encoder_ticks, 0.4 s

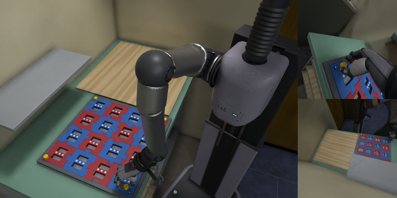R joints 119 -3 8 123 47 46 2, 422 -161 870, 8 0 -100, 74 -67 6, 12, tips 13 27 104, 20 52 105, 5 51 104, -9 35 50. Torso joints 839. Base. Camera 662 146 1655, -55 -47 -69, -65 76 0
3406,2019,2138,3442,2582,2571,2071,12,13,27,104,20,52,105,5,51,104,-9,35,50,839,0,0,2048

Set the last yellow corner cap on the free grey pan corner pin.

3390,2004,2153,3430,2596,2575,2070,0,14,30,103,20,50,104,5,50,104,-9,35,50,839,0,0,2048
